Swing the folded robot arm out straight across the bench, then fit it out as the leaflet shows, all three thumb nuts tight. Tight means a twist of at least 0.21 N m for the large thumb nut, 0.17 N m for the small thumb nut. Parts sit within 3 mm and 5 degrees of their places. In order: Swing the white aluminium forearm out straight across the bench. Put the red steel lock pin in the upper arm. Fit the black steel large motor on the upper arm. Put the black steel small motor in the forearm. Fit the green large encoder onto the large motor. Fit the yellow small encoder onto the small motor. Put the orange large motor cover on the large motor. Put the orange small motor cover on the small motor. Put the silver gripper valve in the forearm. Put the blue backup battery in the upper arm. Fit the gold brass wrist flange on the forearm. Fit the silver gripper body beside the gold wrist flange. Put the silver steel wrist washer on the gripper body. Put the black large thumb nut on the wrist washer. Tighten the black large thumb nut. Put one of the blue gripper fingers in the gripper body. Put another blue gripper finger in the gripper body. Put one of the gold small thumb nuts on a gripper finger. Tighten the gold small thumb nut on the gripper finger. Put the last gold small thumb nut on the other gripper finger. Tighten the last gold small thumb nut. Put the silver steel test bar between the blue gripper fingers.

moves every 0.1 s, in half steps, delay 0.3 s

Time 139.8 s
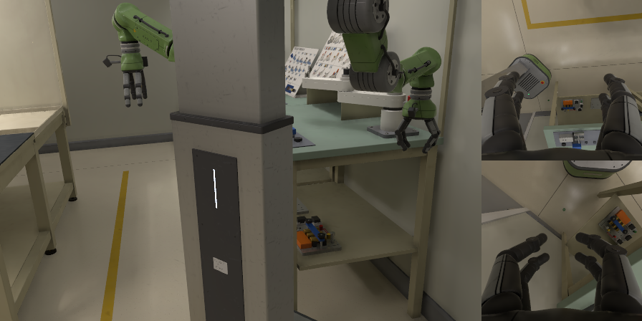C518 R626598568500600502418499558043t519470647i518530646m482530646r482470647e573533510 L406557598501600501488499599126t518574647i518426647m482426647r482574647e468520562

R499548498e500544500 L499548498e502548499
R499554498e500546500 L499556498e502552499
R499550498e500546500 L499552498e502550499
R499546498e499546498 L499546498e500546500
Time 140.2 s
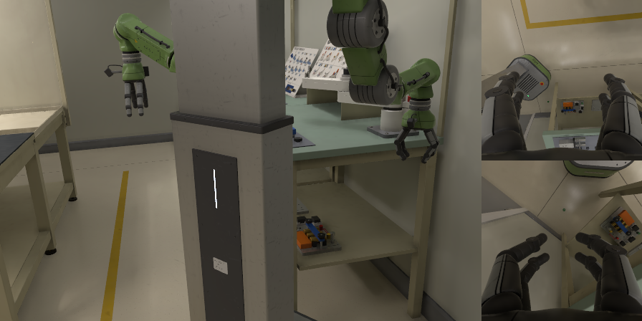C518 R626608568500600502418499558043t519470647i518530646m482530646r482470647e573542510 L406566598501600501487499599126t518574647i518426647m482426647r482574647e468529562

R499544498e500546500 L499542498e500546500
R499546498e500546500 L499546498e500548500
R499546498e500548500 L499546498e500546500
R499544498e500548500 L499544498e500546500
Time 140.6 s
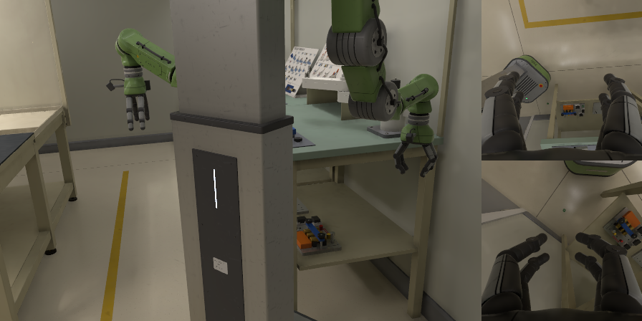C518 R626619568500600502418499558043t519470647i518530646m482530646r482470647e573552510 L406577598501600501488499599126t518574647i518426647m482426647r482574647e468540561

R500542500e500546500 L499544498e500546500
R499544498e500546500 L499544498e500546500
R499546498e500546500 L499546498e500546500
R499544498e500546500 L499542498e500544500
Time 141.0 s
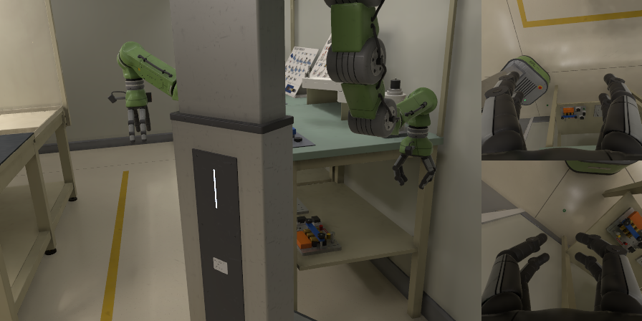C518 R626628568500600502418499558043t519470647i518530646m482530646r482470647e573562510 L406587598501600501488499599126t518574647i518426647m482426647r482574647e468550562

R499544498e500544500 L499542498e500544500
R499542498e500544500 L501542496e500544500
R499544498e500544500 L499544498e502546499
R499542498e500544500 L499544498e500544500
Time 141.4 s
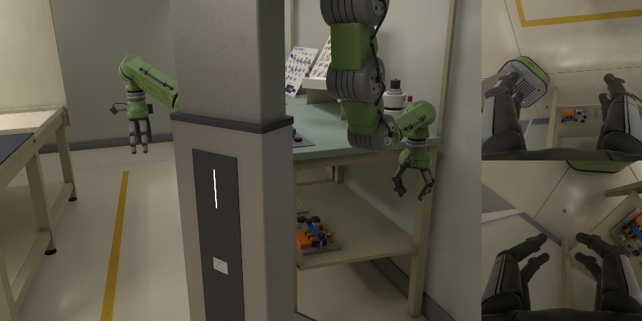C518 R626638568500600502418499558043t519470647i518530646m482530646r482470647e573572510 L406597598501600501488499599126t518574647i518426647m482426647r482574647e468559562

R499544498e500544500 L499544498e500544500
R499542498e500544500 L499542498e500544500
R499544498e500544500 L499544498e500544500
R499542498e500544500 L499542498e500544500
